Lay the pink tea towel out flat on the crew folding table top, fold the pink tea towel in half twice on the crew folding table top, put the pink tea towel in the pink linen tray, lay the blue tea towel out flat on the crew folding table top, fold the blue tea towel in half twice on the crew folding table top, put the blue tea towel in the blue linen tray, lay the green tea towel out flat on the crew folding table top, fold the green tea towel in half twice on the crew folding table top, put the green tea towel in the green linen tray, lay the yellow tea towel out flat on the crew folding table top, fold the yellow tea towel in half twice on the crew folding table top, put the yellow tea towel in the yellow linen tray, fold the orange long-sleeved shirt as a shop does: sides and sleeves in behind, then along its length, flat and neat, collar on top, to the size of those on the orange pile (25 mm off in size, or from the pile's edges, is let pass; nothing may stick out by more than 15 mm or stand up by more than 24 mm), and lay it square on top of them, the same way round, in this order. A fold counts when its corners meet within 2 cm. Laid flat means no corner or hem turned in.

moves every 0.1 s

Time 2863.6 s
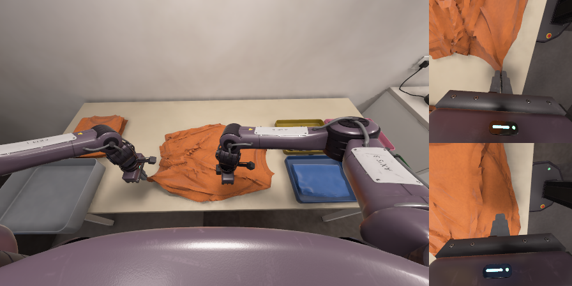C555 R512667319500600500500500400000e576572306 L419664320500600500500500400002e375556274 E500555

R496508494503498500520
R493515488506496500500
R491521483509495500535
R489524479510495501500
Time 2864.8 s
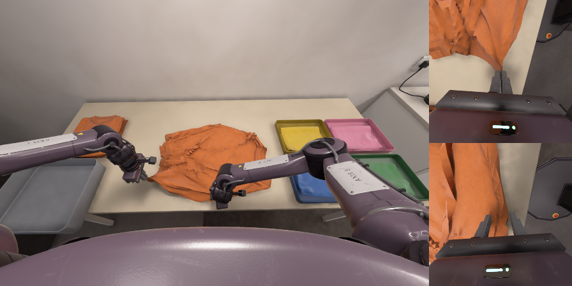C555 R505692307498598521512521403043e570587301 L419665320500600500500500400002e375556274 E500555

R499508500
R499506499
hold
R499502499
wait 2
R499502499500500500495
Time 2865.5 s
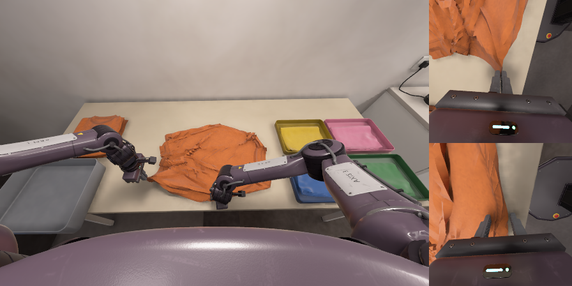C555 R505695307498598521512521403043e569588301 L419665320500600500500500400002e375556274 E500555

hold
hold
hold
R499502500501500500495
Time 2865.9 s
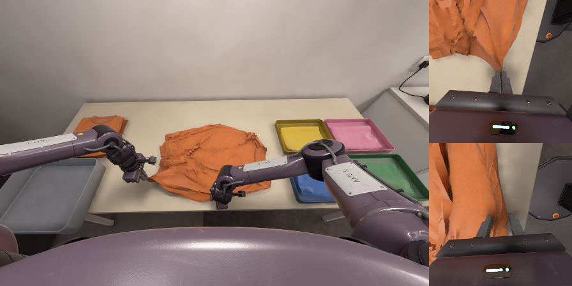C555 R505695307498598520512521403038e569588301 L419665320500600500500500400002e375556274 E500555

hold
R499502500500500500494
R499502501
R498502501500500500494
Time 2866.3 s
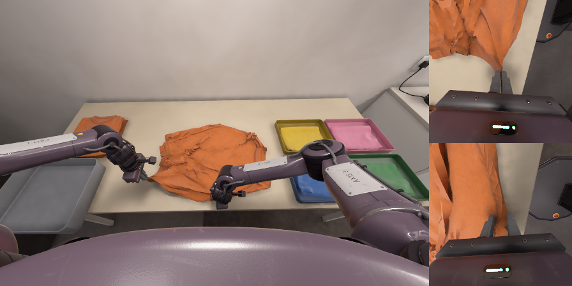C555 R505695307497598520512521403021e569588301 L419665320500600500500500400002e375556274 E500555

R498502502501500500495
R498502501500500500495
hold
R498502502501500500490
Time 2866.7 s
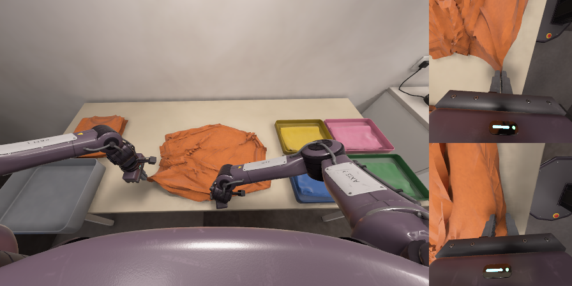C555 R504695308498598520512520403022e569588301 L419665320500600500500500400002e374556274 E500555

R498502502501500500500
R498503502501500500490
R498503501500500500495
R499502500500500500494
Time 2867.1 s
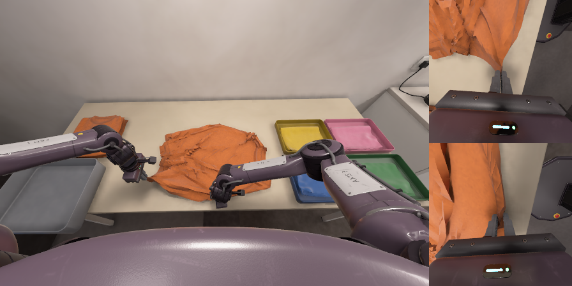C555 R504695309498598520512520403013e569588301 L419665320500600500500500400002e375556274 E500555

R499503501500500500494
hold
hold
R499503500
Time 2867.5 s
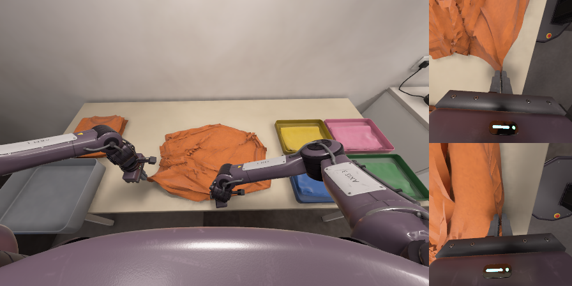C555 R504696309497598520512521403005e568588301 L419665320500600500500500400002e375556274 E500555

hold
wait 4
R500501499
R500498499500501500500
R501492499500502500500
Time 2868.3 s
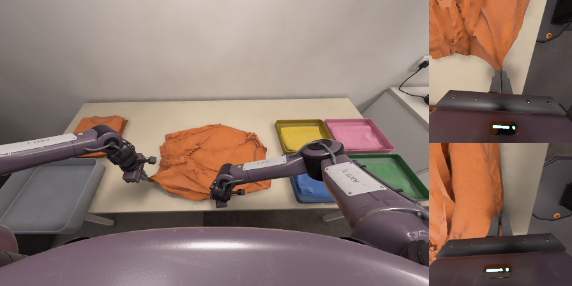C555 R504695309497598521512521403005e569588301 L419665320500600500500500400002e375556274 E500555

R501485498500502500500
R500481497500503500500e512489503
R501480498500503499500
R502480500500503499500
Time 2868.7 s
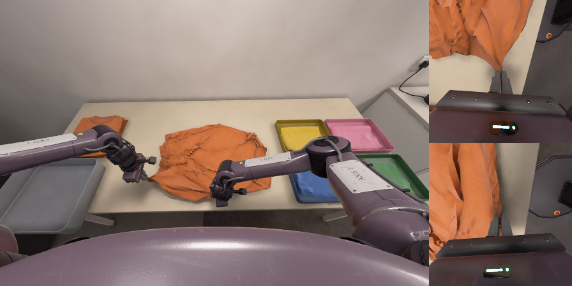C555 R505687308498598521508521402005e571585302 L419665320500600500500500400002e375556274 E500555

R503481501500504500500
R503482503499504500500
R503482506497503499500
R502483508496502499500
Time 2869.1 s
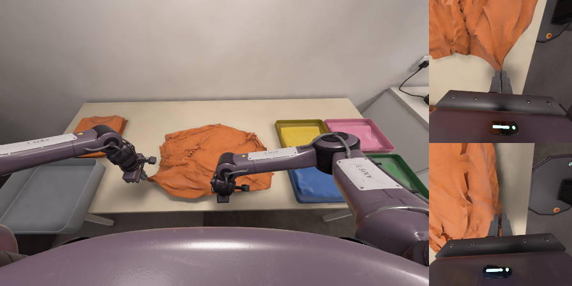C555 R507679310500598519503519402005e573582303 L419665320500600500500500400002e375556274 E500555

R501485509495502500500
R500486510494502500500
R500488511492501499500
R500490512492500499500
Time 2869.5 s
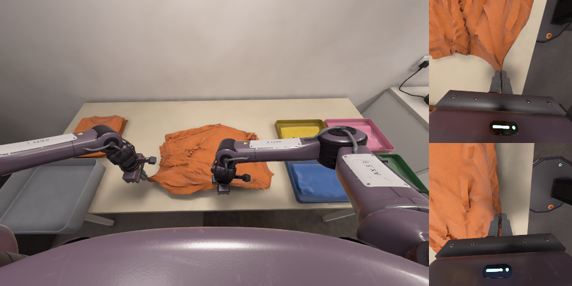C555 R508672315500600509501509400005e574578305 L419665320500600500500500400002e375556274 E500555

R500492512492500500500
R500495509494500500500
R499497505497500500500
R499499501
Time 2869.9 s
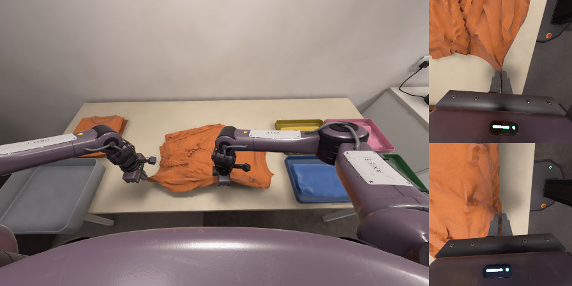C555 R508669319500600501501501400005e573576306 L419665320500600500500500400002e375556274 E500555

hold
hold
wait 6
R499500499
Re507497501 Le502504504
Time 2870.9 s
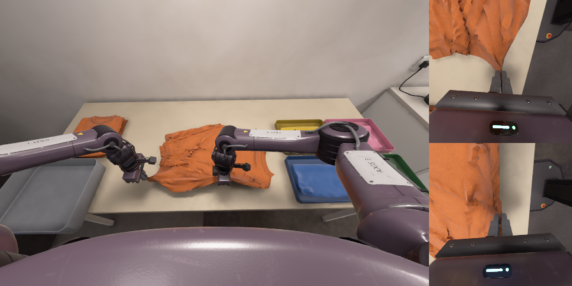C555 R508669319500600501501501400005e573576306 L419665320500600500500500400002e375556274 E500555

Re508500501 Le501506503
Re509504500 L498500499e501507502
R499499500e510505500 Le501508502
Re510506500 Le501510502
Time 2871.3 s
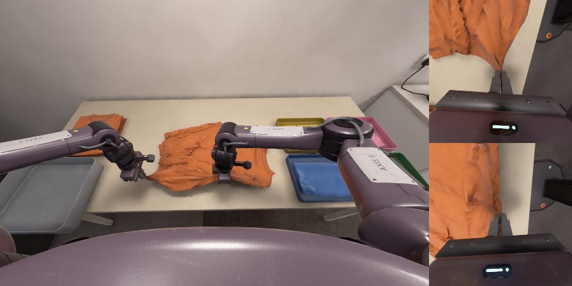C555 R508664319500600501501501400005e574573307 L419660320500600501500501400002e374555272 E500555

Re510507500 Le501511502
Re510508500 Le501512502
R499500499499500499500e510510500 Le501513502
Re510510500 Le501514502
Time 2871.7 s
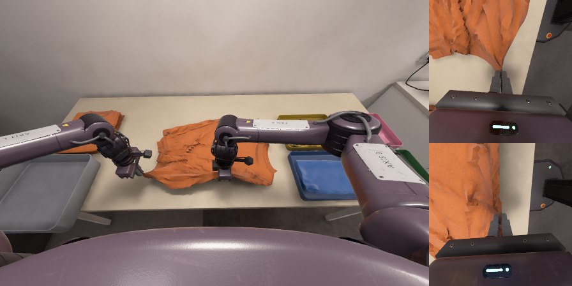C555 R508656319500600500501500400005e575569308 L419652320500600501500501400002e372552270 E500555

Re510510500 Le501515503
R499501499e511510499 Le501515503
Re510508499 Le501514504
Re510503500 Le502512505
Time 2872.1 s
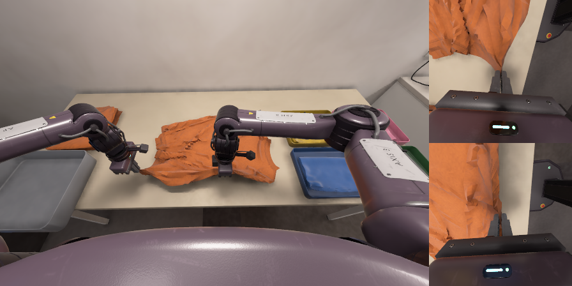C555 R508647319500600500501500400005e576565309 L419643320500600501500501400002e372550268 E500555

Re509499501 Le502512505
Re509499501 Le502512504
Re510501500 L499502499e502514505
Re510501499 Le503513506
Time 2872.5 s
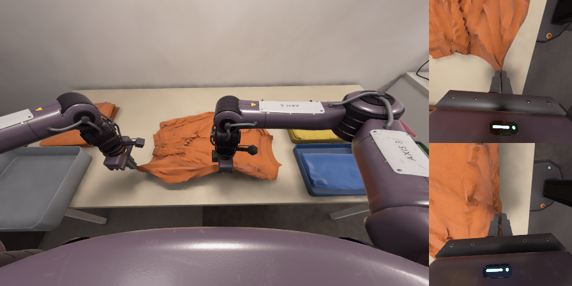C555 R508639319500600500501500400005e576557310 L419634320500600501500501400002e371547266 E500555

R499501499
R499501499500500500500e509500497 Le504505507
Re509500497 Le504505507
R499502499 L499503499499500500500
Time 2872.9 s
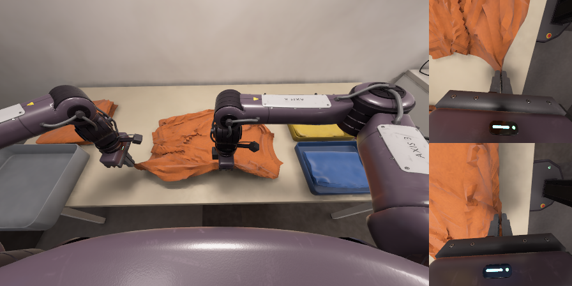C555 R509635319500600500501500400005e576553310 L419630320500600500500500400002e371547266 E500555

hold
hold
hold
hold
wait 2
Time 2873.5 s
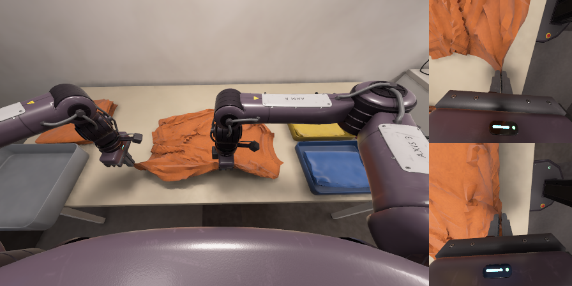C555 R509634319500600500501500400005e576553310 L419630320500600500500500400002e371547266 E500555

R498502499 L499503499
R498504498e507494498 L499506498
R499508498e507493498 L499510496e501497505
R499511499e507496498 L499514495e503497507
